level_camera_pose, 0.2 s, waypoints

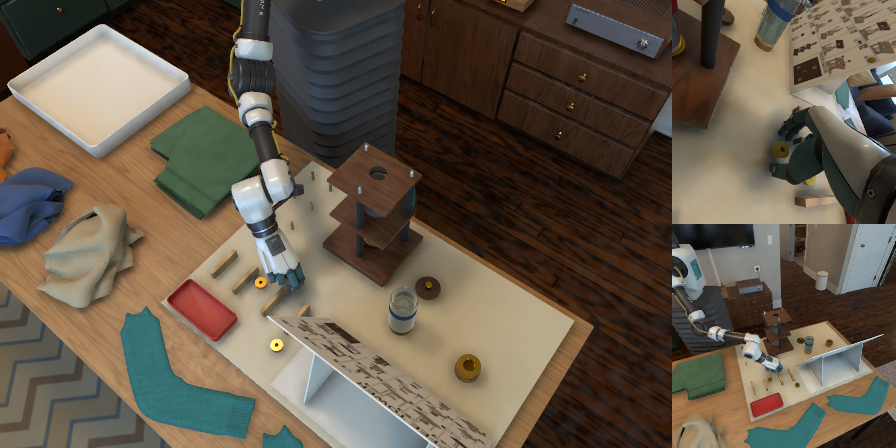R -146 1175 663, 0 100 0, 52 0 -86, 43, tips 15 18 124, 23 76 125, 6 76 125, -10 40 66, -22 39 60. Base. Camera 1199, -3 83 56, 100 3 0
R464794416500600500552500414043t500500500i500500500m500500500r500500500l500500500 B500500500

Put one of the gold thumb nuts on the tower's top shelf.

R463794416500600500552500414033t500505500i500495500m500495500l500500499
